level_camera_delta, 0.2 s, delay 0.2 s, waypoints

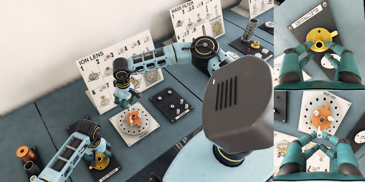R -80 765 558, 0 100 0, -57 0 -82, 8, tips 19 -11 130, 19 13 130, -19 6 128, -19 -6 128. L -194 850 345, 0 100 0, -99 0 -11, 32, tips 18 24 131, 19 -24 131, -19 -24 131, -19 23 131. Base. Camera 892, -3 77 63, 100 4 0

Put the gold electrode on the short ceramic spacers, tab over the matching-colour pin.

R500500500500500500492t500509496i500485493m500491496r500509496 L501500501500499500487t500495500i500510500m500510500r500496500 B500501500
